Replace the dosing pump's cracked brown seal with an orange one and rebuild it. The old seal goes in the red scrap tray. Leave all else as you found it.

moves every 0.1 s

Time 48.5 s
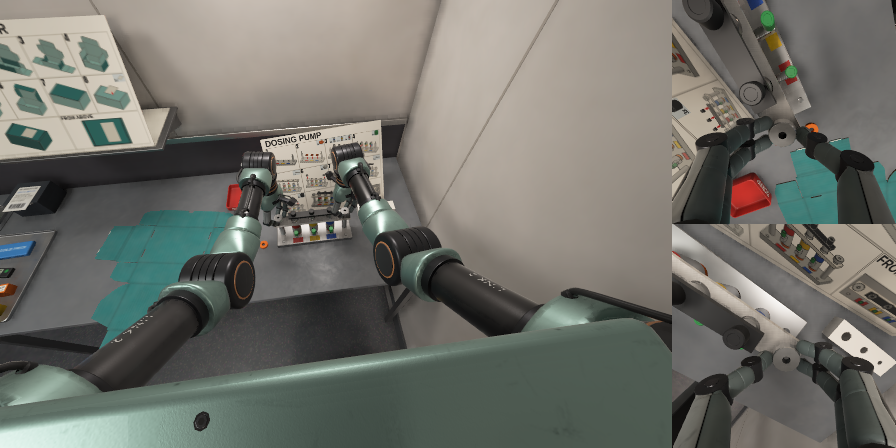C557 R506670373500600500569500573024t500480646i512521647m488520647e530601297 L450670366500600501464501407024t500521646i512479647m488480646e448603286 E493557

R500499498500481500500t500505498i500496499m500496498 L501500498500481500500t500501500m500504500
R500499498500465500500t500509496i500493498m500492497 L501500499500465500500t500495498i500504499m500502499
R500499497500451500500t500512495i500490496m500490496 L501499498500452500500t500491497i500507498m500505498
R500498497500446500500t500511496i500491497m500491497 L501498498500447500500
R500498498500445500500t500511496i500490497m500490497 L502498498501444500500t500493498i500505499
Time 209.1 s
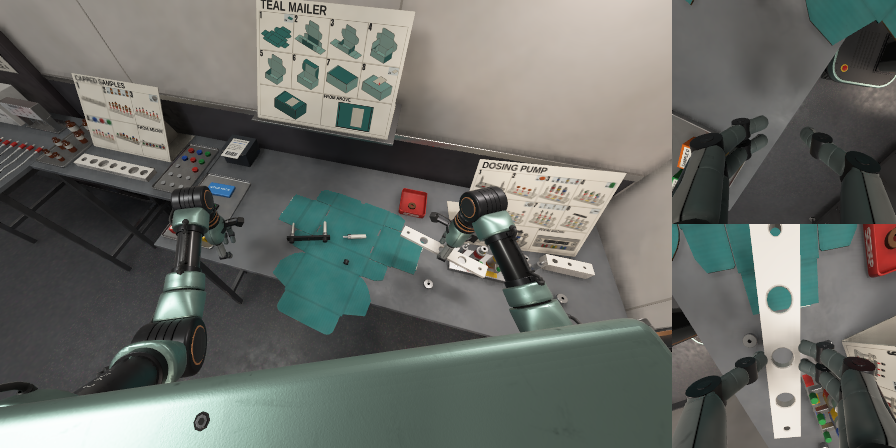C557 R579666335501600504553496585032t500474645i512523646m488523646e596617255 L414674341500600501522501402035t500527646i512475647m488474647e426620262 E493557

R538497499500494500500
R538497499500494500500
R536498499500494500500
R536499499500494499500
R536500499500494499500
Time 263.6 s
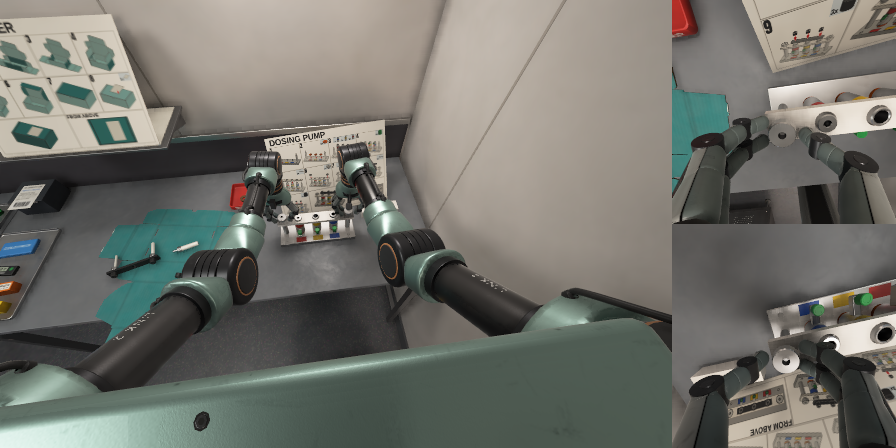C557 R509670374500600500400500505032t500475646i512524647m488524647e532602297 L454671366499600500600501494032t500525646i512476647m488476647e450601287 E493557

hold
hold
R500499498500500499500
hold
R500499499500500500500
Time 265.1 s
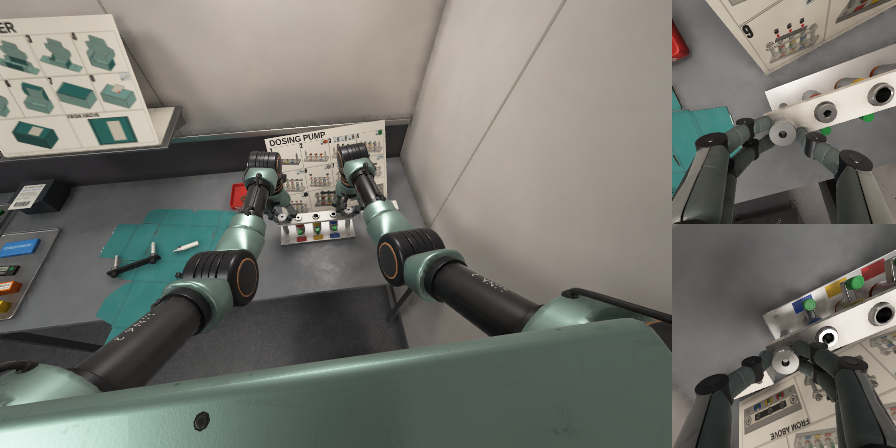C557 R509671374501600500406501535021t500480645i512517647m488521647e532602298 L454671366499600500594501465021t500520646i512479647m488483647e450601287 E493557

R501499499501552500500t500513495i500492497m500487496 L501498498500552500500t500491497i500508498m500505498
R501499498500554500500i500491497 L501498498500553500500
R502499498500552500500 L501498498500552500500t500491497i500510497m500506498
R502499498501553500500 L502498498500554499500t500490496m500507497
R502499498501554500500 L502498498500553499500t500489496i500512496m500508497
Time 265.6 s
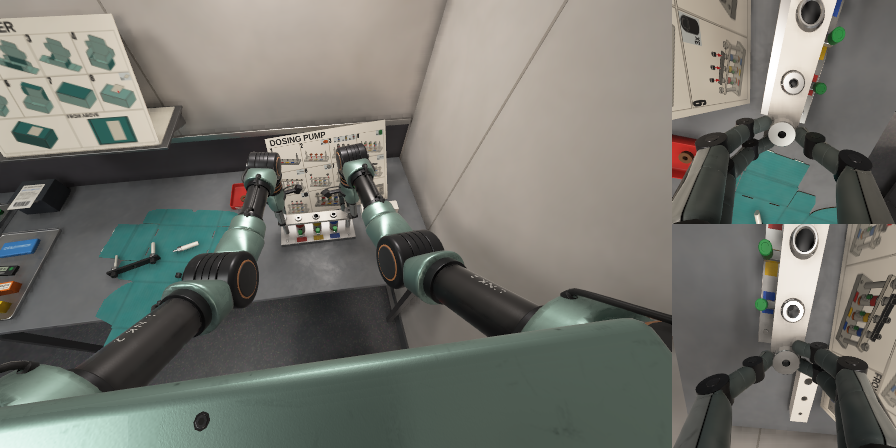C557 R509671374501600501478500598020t500481645i512517646m488520647e532602296 L453671366500600501521501402021t500519645i512479647m488483647e450602286 E493557

R502499498500553501500 L502498497500552500500
R502499498500553501500 L502498497500553500500
R503498498500553500500 L502498497499554500500
R503498497500552500500 L502498497499552500500
R503498497500553500500 L502498496500553500500
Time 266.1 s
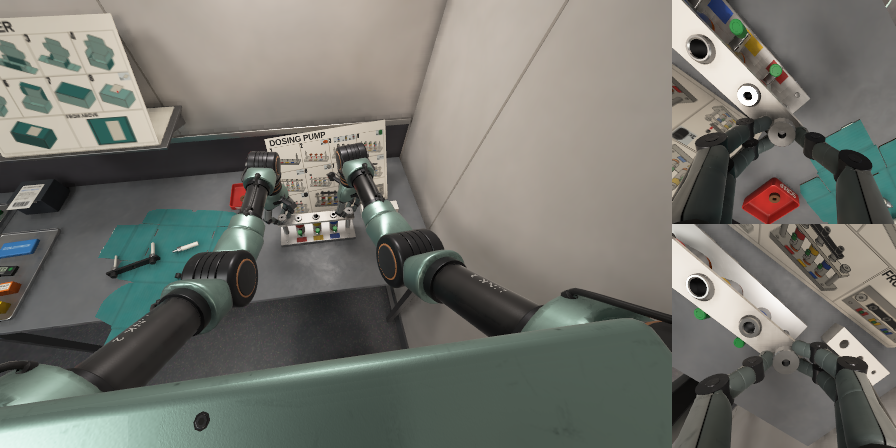C557 R509671374500600501570500571020t500481645i512517646m488520647e532602296 L453671366501600500430501429020t500519645i512479647m488483646e450602286 E493557

R503498497500554500500 L502498496500553500500
R503498496500549500500 L501498496499549500500
R502498495500531500500 L501498495499532500500
R502499495500511500500
hold
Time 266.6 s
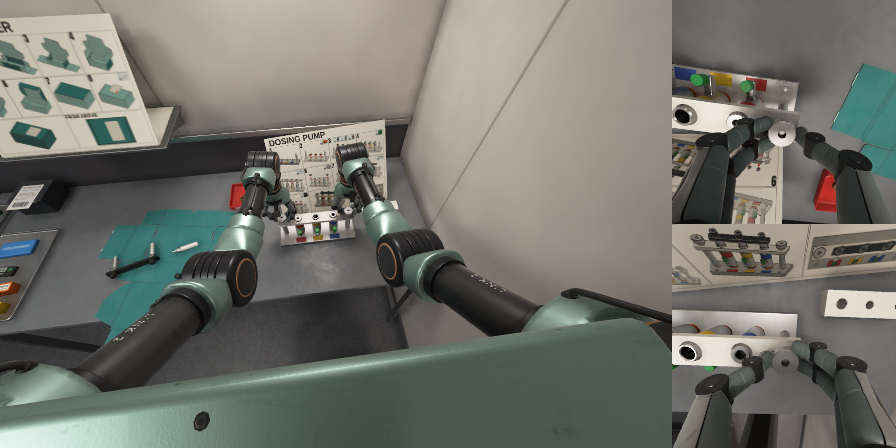C557 R509671374500600501598500522020t500481645i512516646m488520647e532602296 L452671366501600500402501478020t500519645i512479647m488483646e449601286 E493557

hold
R501498497500500500500 L500497497500500500500
hold
hold
hold
R501498497500500500500 L500498497500500500500
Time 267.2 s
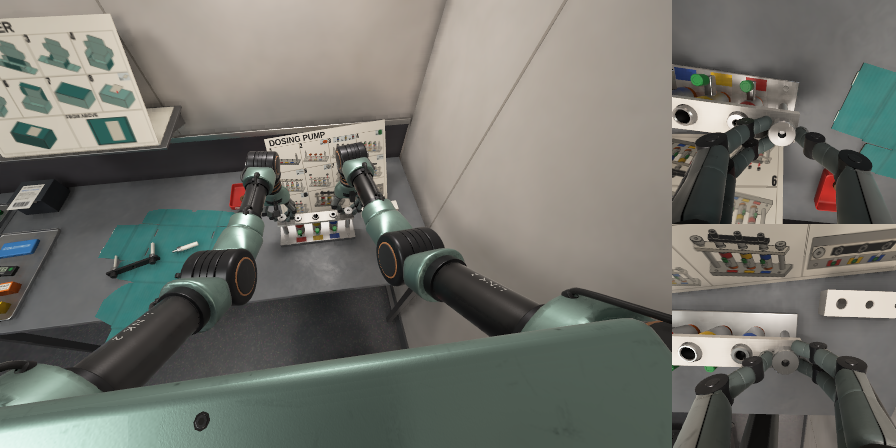C557 R509671374500600501598500521020t500481645i512516646m488520647e532601297 L452671367501600500402501479020t500519645i512479647m488483646e449601287 E493557

hold
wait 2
L500498498500500500500
hold
L500498497
hold
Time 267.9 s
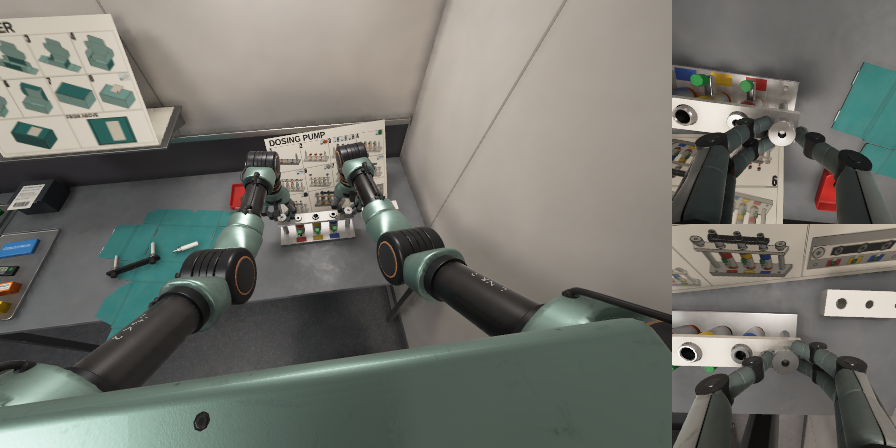C557 R509671374500600501598500521020t500481645i512516646m488520647e532601297 L452671367501600500402501479020t500519645i512479647m488484646e449601287 E493557

hold
R501498496500499500500t500507498i500496499m500493498 L501498496500499500500t500494498i500507498m500504499
R501498494500495500500t500501500i500499500m500499500 L501498494500496501500t500499500i500501500m500501500
R501498494500486500500t500499500i500501500m500501500 L501498494499487501500t500501500i500499500m500499500
R501499494499476499500t500498500i500503500m500503500 L501498494499476500500t500502500i500497500m500498500
R501499495499464499500t500497500i500503500m500504500 L501498495500464500500t500503500i500496500m500497500
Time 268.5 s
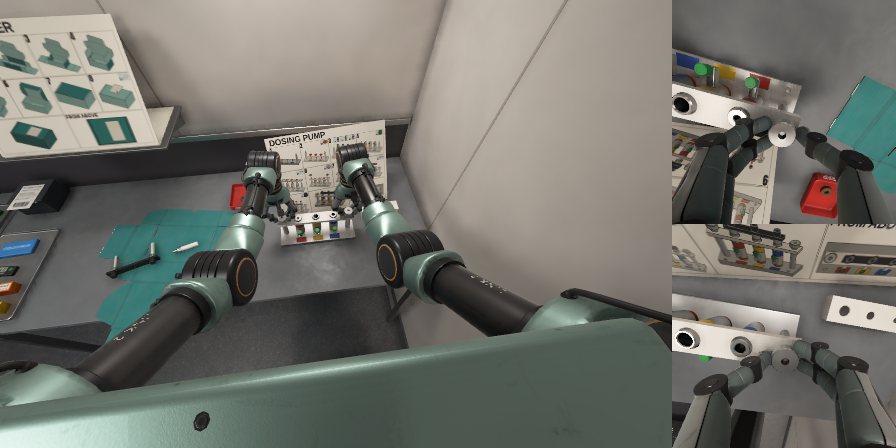C557 R509671374500600501594500534024t500479646i512518647m488521647e532602296 L453671366500600500406500466024t500521646i512478647m488481647e450601286 E493557

R501499496500453500500t500497500i500503500 L501499496500453500500t500503499m500497499
R501499497500448500500t500498499i500502499 L501499498500448500500i500499500
R500499498500448500500 L500499499500448500500
R500499498500447500500 L499499499500448500500t500501500
R500499498500447500500 L499498499501448500500
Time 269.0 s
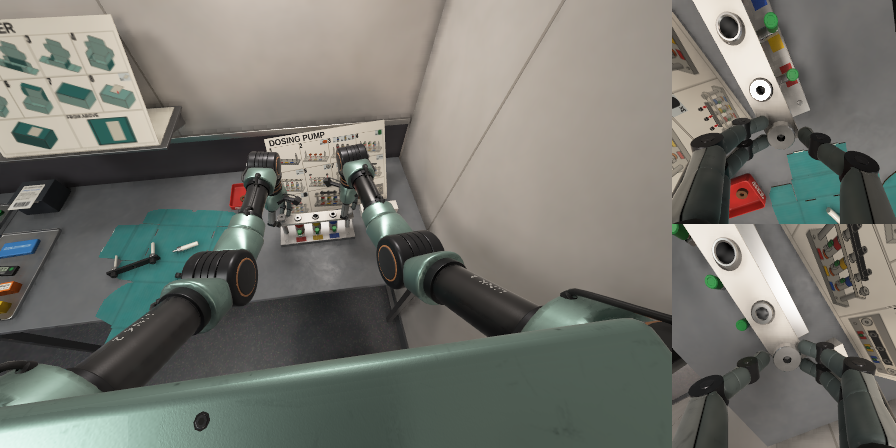C557 R509671373500600501523499597031t500476645i512523646m488525647e532602296 L453671366501600500476500403031t500524645i512475647m488477646e449601287 E493557

R501498498500447499500 L501498499501447501500m500501500
R501498498500449499500i500499500 L502499498500448500500m500499500
R501498499500449500500 L501498498500448500500
R501499500500449500500 L500498499500449500500
R502498500500447500500i500501500 L501499499500447500500t500501501
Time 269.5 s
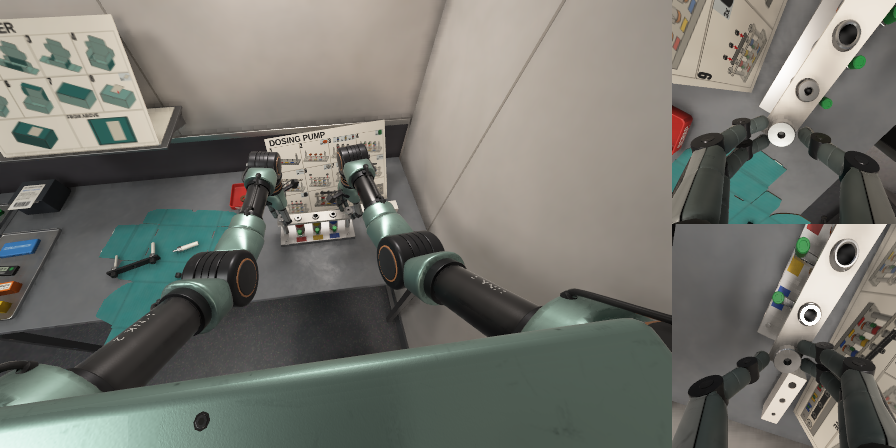C557 R509671374500600501439500580030t500476645i512522646m488525647e532602297 L453670366500600500561500421031t500524645i512475647m488477646e450601287 E493557

R502498500500447499500 L501499499500447500500
R501498499500447499500t500499500i500502500 L501499498500448501500t500501500m500499500
R500499499500452500500 L501498498500452501500
R500499499500469500500 L500499498500469500500
R501498498 L500499499501489500500
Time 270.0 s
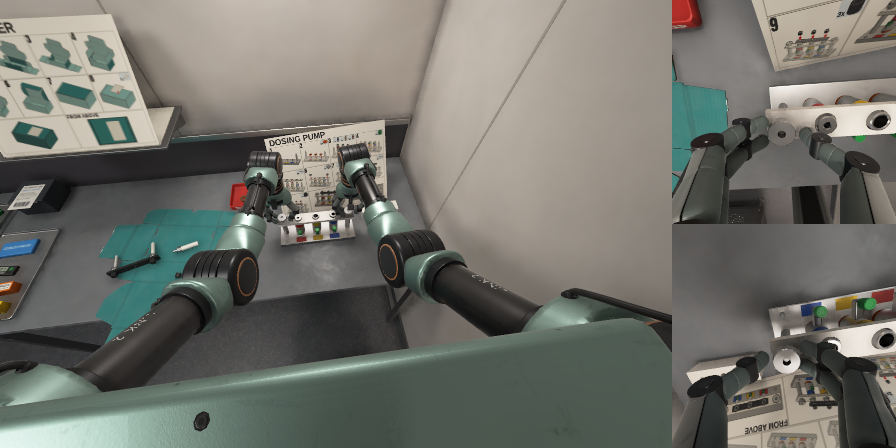C557 R509671374500600501400500499032t500475645i512524646m488525647e532602297 L454671366499600499600501501033t500525645i512475647m488476646e450601287 E493557

hold
R500499498500500500500
L500498498
hold
Rt500503500i500497500m500494499 Lt500496500i500505500m500504500
R500499499500502500500i500496500 L500499499500502500500
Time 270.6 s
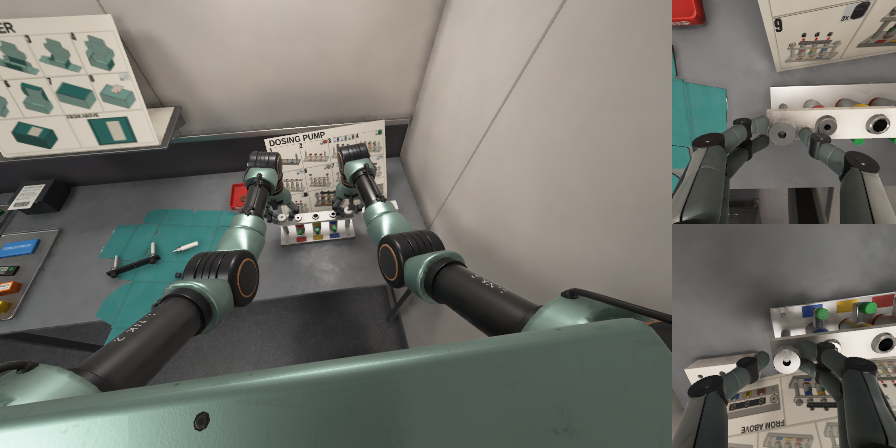C557 R509671374500600500400500496029t500476645i512523646m488523647e532602297 L454671366499600500600501504029t500524645i512477647m488477646e450602287 E493557

R500499499500503500500t500504501m500494500 L500499499500503500500t500496500i500506500m500504500
R501499498500503500500t500503501i500496501m500500499 L500498499500503500500t500496500i500501499m500504500
R501498497500504500500t500504500i500496500m500501499 L500498498500504500500t500496500m500504500
R501499498500507500500t500505500i500495500m500501500 L500498498500507500500t500501500m500504500
R500499498500511500500t500503500i500499500 L500498497500511500500t500497499i500503500m500502500
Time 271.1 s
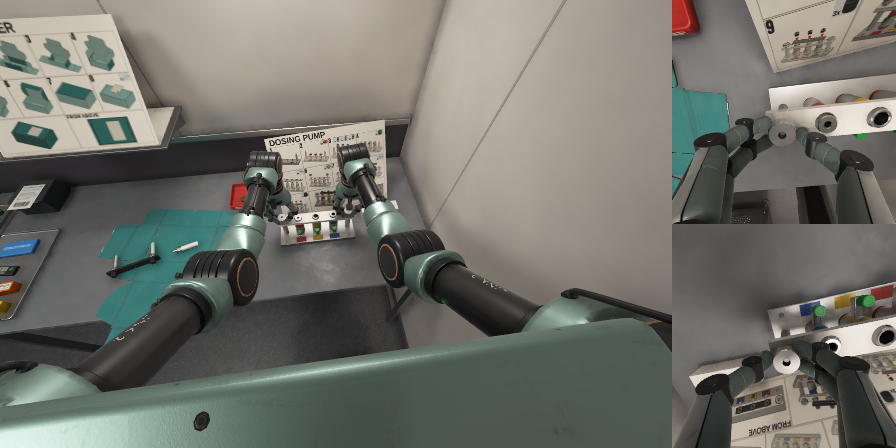C557 R509671374500600500400500506023t500480646i512519647m488523647e532602297 L454670366499600500600501494024t500521646i512479646m488481647e450601287 E493557

R500498498500518500500t500507497i500494498m500493498 L500499497500518500500t500489496i500510498m500507498
R500498498500523500500t500515493i500488495m500486495 L500499498500523500500t500484494i500513496m500510496
R500498499500526500500t500521490i500483493m500482493 L500499498500526500500m500510496
R501498499501527500500 L500499498500527500500t500485494i500514495m500510496
R501497499501527500500m500482494 L501498498500527500500i500513496
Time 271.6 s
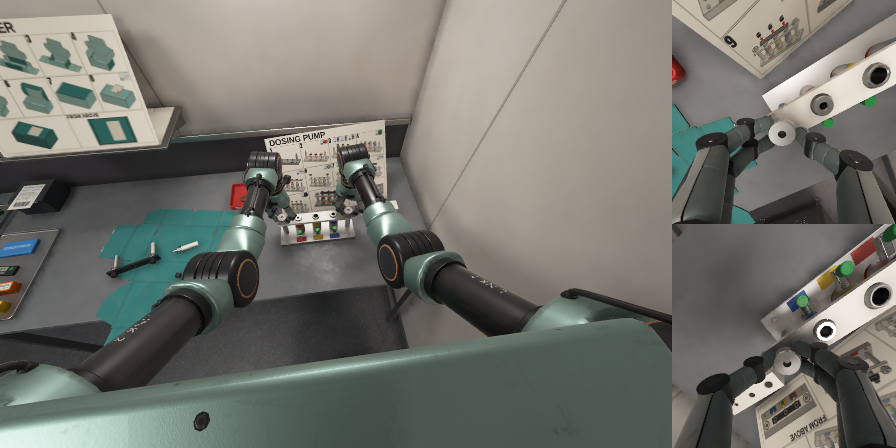C557 R509671373500600500413500549019t500483645i512517646m488521646e532602297 L454671366499600500587501451020t500519645i512480646m488483646e450602287 E493557

R502497499501527500500 L501498498500527500500
R502497500500527500500 L501499498500526499500
R502497500500527500500 L501499499500527499500
R502497499501526500500 L501499499500526500500t500485494i500514495
R502497499501526500500 L502499498500526500500t500483493i500516495m500512496
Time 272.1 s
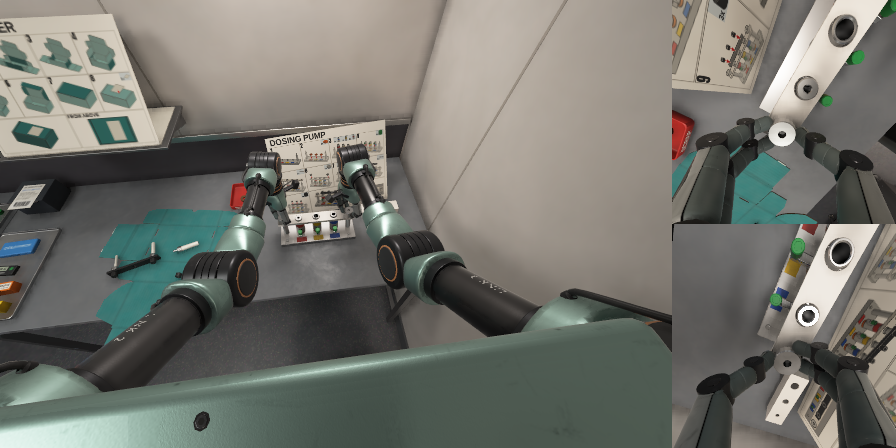C557 R509671373500600500447500585019t500483645i512517646m488521646e532602297 L454671366500600500553500415020t500519645i512480646m488483646e450602287 E493557

R502497500500526500500 L502499498500526500500t500481492i500517494m500513495
R503497499500527500500 L502499498500527500500t500480492i500518494m500514495
R503497499501527500500 L502498498500527500500
R503497499501526500500 L502498498500526500500
R503497499500527500500 L502498498500527500500
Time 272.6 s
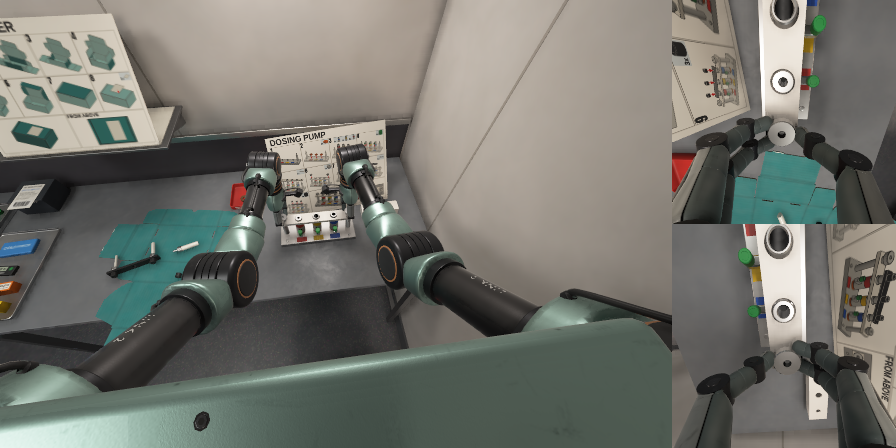C557 R509671373500600500495500600019t500483645i512517646m488521646e532602296 L453671366500600500505500400020t500518645i512480646m488483646e450602286 E493557

R504497499500527500500 L502498498500527500500
R504497498500526500500 L502498497500526500500
R504497498500527500500 L502498497500526500500
R504497498500527500500 L503498497500526500500
R505497498500527500500 L503498496500527500500
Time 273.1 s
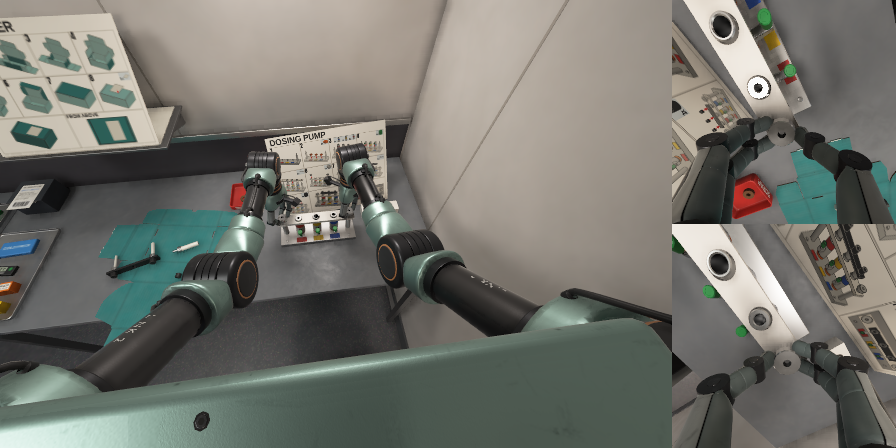C557 R509671373500600500544500590019t500483645i512517646m488521646e532602296 L453671366500600501456501410020t500518645i512480646m488483646e450602286 E493557

R504497498500527500500 L503498496500527500500
R504497497500527499500 L503498496500527500500
R504497496500527499500 L503499496499527500500
R504497496500527500500 L503499496499527500500
R504497496500526500500 L503498496500527500500
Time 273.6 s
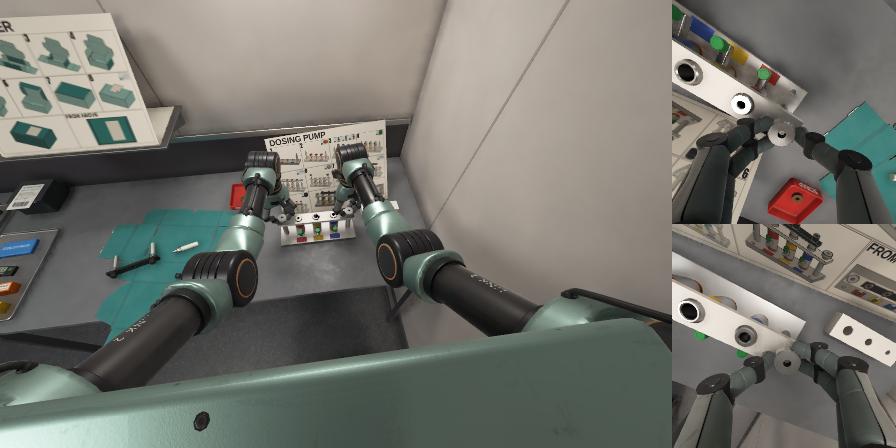C557 R509671373500600500582500557019t500483645i512517646m488521646e532602296 L453671366501600500418501443020t500518645i512480646m488483646e450602286 E493557

R504497495500526500500 L502498495500527500500
R504497495500527500500 L502498495500527500500
R504497495500525500500 L502498495500525500500
R503497495500515499500 L502498495500515500500
R503497494500506499500
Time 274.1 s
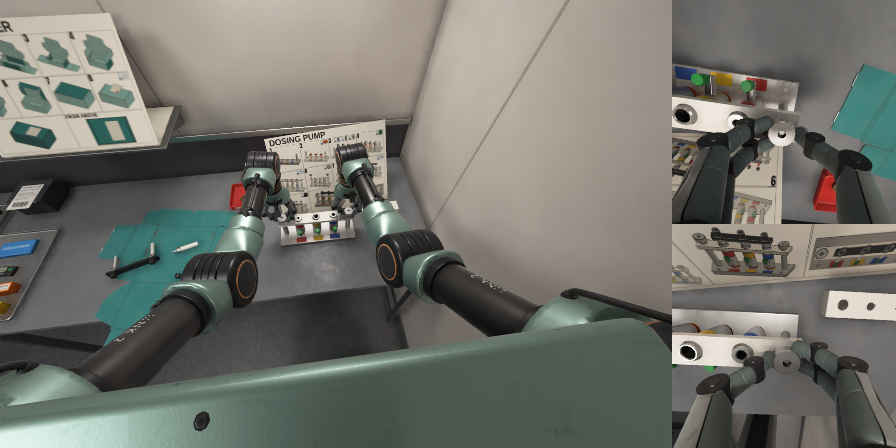C557 R509671373500600501597499522019t500483645i512517646m488521646e532602296 L453671366501600500402501478020t500518645i512480646m488483646e450602285 E493557

hold
R503497494499500500500
hold
hold
R501497496500500500500 L501497496500500500500
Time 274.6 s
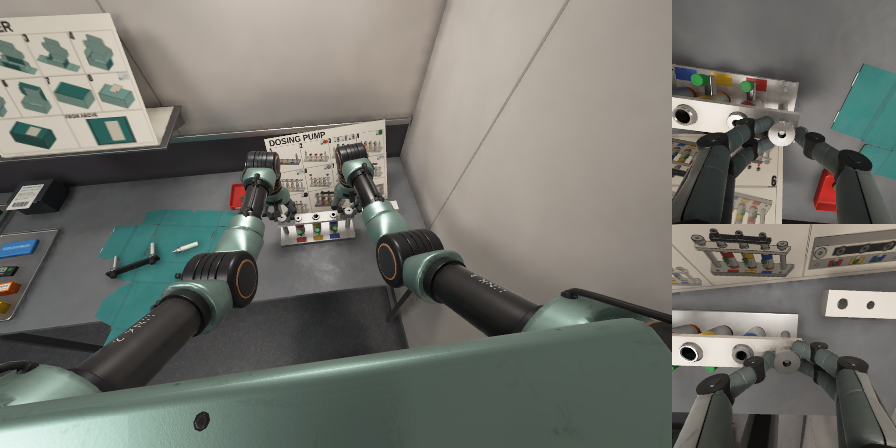C557 R509671373500600501598500521019t500482645i512517646m488521646e532602296 L453671366501600500402501478020t500518645i512480646m488483646e450602285 E493557

hold
Rt500519492i500486495m500481493
hold
R501498497500500500500 L500498497500500500500
hold
hold
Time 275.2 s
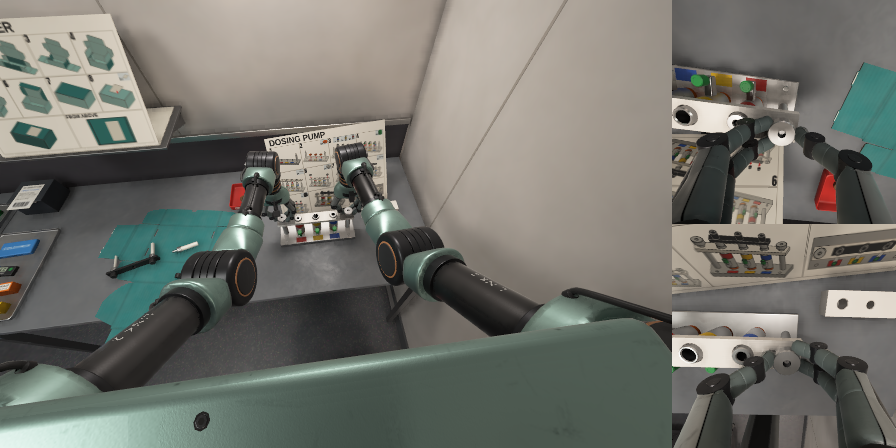C557 R508671374500600501598500521019t500482645i512516646m488521646e531601297 L452671367501600500402501479020t500518645i512480647m488483646e449601286 E493557

hold
R501498498500500500500 L500498498500500500500
hold
L500498497
hold
hold
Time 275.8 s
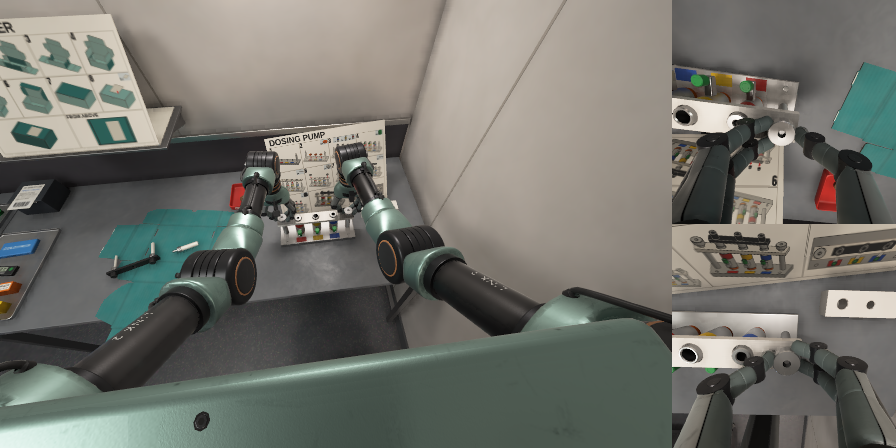C557 R508671375500600501598500521019t500482645i512516646m488521646e532600298 L452671367501600500402501480020t500518645i512480647m488483646e449601287 E493557

R502498495500498500500t500511496i500493498m500489497 L501498496500498500500t500489496i500510497m500508497
R503497493500495500500t500501500i500499500m500499500 L501498495500495501500t500499500i500501500m500501500
R503498493499487500500t500499500i500501500m500502500 L501498494499487501500t500501500i500499500m500499500
R502498494499477499500t500498500i500502500m500503500 L501498495499477500500t500502500i500497500m500498500
R502498495500463499500t500498499i500503499m500504500 L501498495500463500500t500503500i500496500m500497500
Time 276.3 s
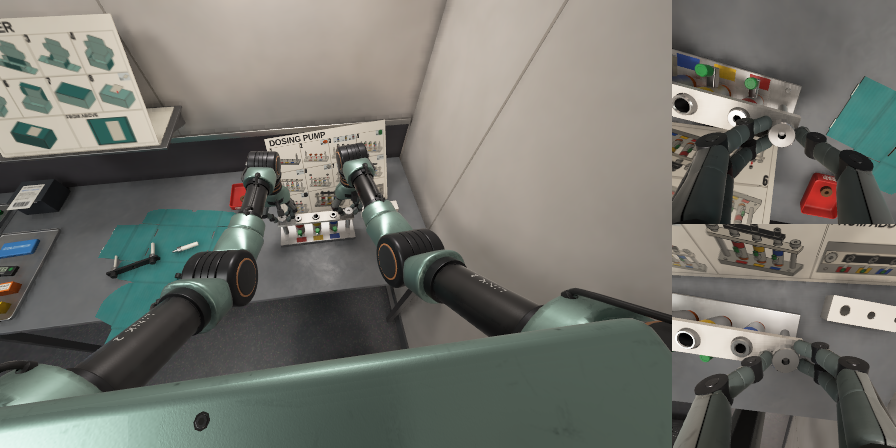C557 R509671373500600501592500539024t500479646i512519647m488522646e532602296 L453670366501600499408500461024t500521646i512479647m488480647e450601286 E493557

R502498496500453500500t500498499m500502500 L501499496501453500500t500503500i500496500
R502498497500449500500i500501499m500500499 L501499497500449500500i500498500m500499499
R501498499500449500500m500499500 L500499499500449500500
R500499499500448499500 L500499499500448501500
R499499498500448499500 L500499498500448501500
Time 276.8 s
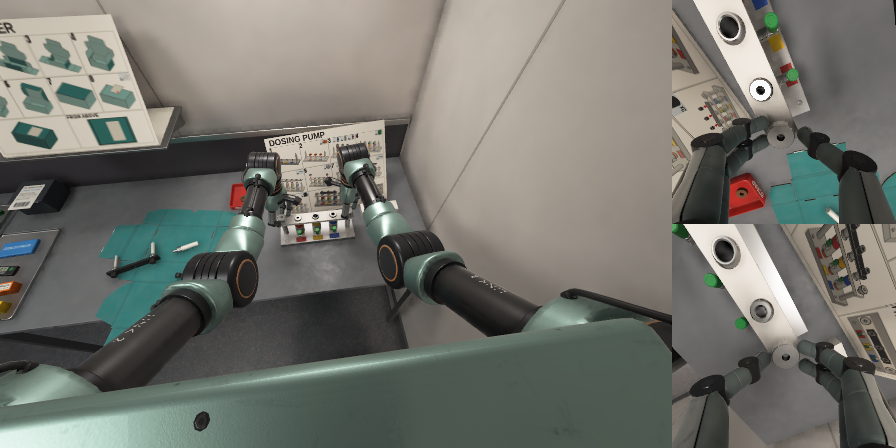C557 R509671374500600501523499597029t500477645i512523646m488524646e532602297 L453671366500600500477500403030t500524646i512475647m488477646e450602287 E493557

R499499497500447500500 L501498498500447500500
R501498498499449500500 L501498498501449500500m500501500
R502499498499448500500i500498499 L501499499501449500500
R501499499500448500500 L501499499500449500500t500501500m500499500
R501499499500448500500 L501499499500447500500
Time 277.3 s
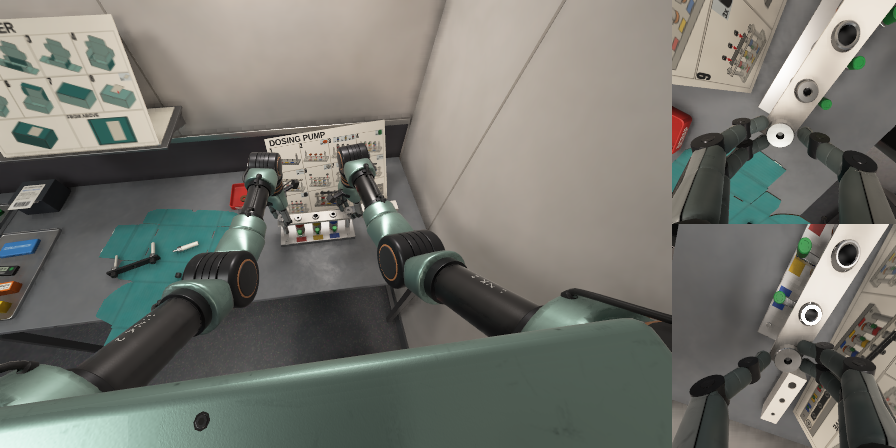C557 R509671373500600500439500579029t500477645i512522646m488524647e532602297 L454671366500600501561501421030t500524646i512475647m488477646e450602287 E493557

R501499499500448500500 L500498499500448500500
R501498499500447500500i500499500 L500498499500447500500t500501500
R501498499500452500500i500500501 L500498499500452500500i500501500
R501499499501470500500t500499500i500502501 L501498498500470500500
R500499499501489500500 L500498498500489501500
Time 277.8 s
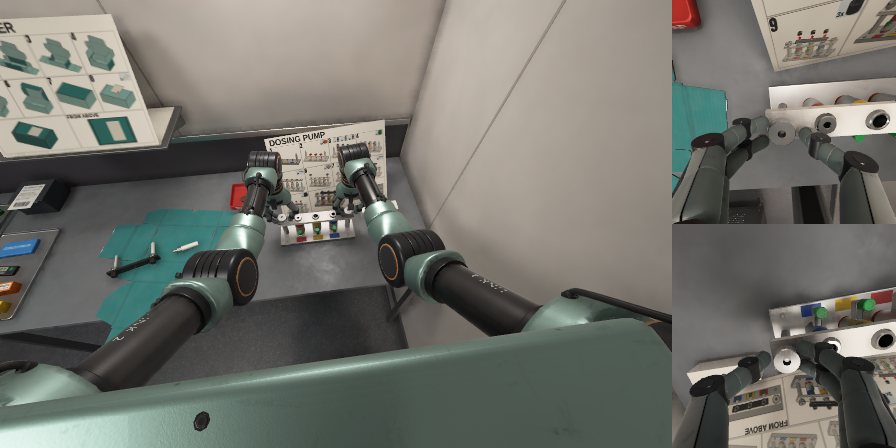C557 R509671374500600500400500497029t500477645i512522646m488524647e532602297 L454670366500600499600500503032t500525646i512476647m488476646e450601287 E493557

hold
Ri500501500 L500499499501500500500
Rt500499500i500501500
Ri500501500 L500499498
hold
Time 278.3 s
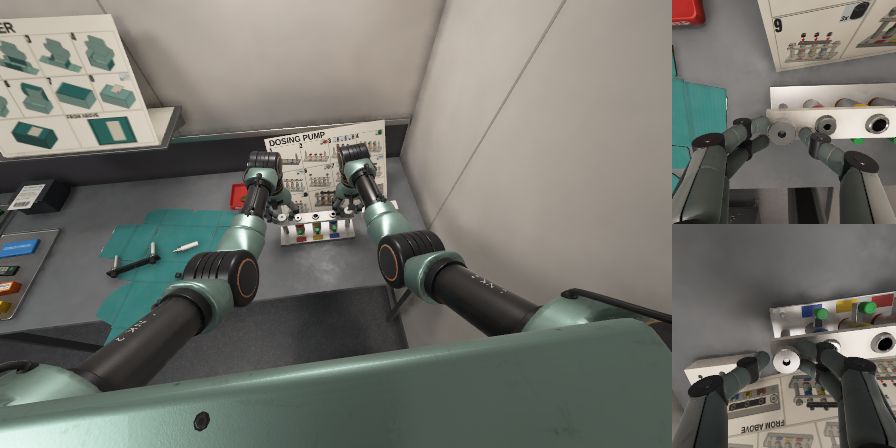C557 R509671374500600501400500496031t500476645i512523646m488524647e532602297 L454670366499600500600501504032t500525646i512476647m488476646e450602287 E493557

Rt500503500i500496500m500496500 Lt500495500i500505500m500503501
R501499499500501500500m500495500 L500499498500501500500m500504501
R501499499500503500500t500504501i500496500m500495500 L500499498500503500500t500495500i500506500m500504500
R501498498500504500500t500503501i500496500m500501500 L500499498500504500500t500495500i500500499m500506500
R501498498500504500500t500504500i500501500 L501499499500504500500t500499500m500506500
